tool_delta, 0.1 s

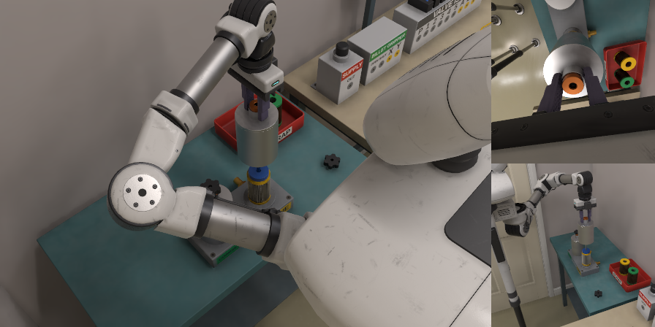R -10 741 739, 0 100 0, -65 0 76, 32. Base. Camera 1091, -3 78 63, 100 4 0

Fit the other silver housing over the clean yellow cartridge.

R500500542500500500468 B500500500
